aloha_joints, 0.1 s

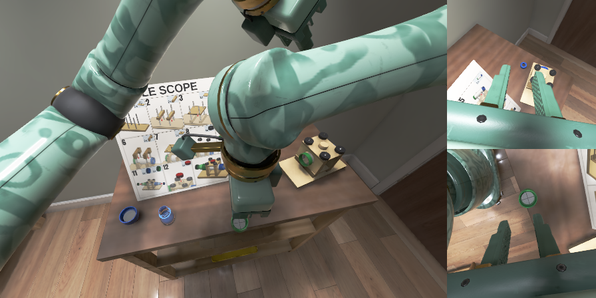R joints 128 16 -95 125 136 -95 38, 351 -20 926, 1 0 -100, 99 11 1, 31. L joints 100 2 -46 97 91 -109 -121, 557 -105 1130, 52 -61 -60, -79 -60 -8, 31. Torso joints 191. Base. Head 3 48. Camera 214 4 1221, 67 3 -74, 5 -100 0
[1.738, 0.029, -0.805, 1.699, 1.583, -1.909, -2.109, 0.28, 2.226, 0.286, -1.661, 2.185, 2.377, -1.650, 0.668, 0.29, 0.191, 0.000, 0.000, 0.000, 0.052, 0.833]

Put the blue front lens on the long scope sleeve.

[1.737, 0.030, -0.804, 1.699, 1.583, -1.909, -2.109, 0.28, 2.207, 0.275, -1.658, 2.185, 2.334, -1.624, 0.684, 0.29, 0.191, 0.000, 0.000, 0.000, 0.052, 0.833]
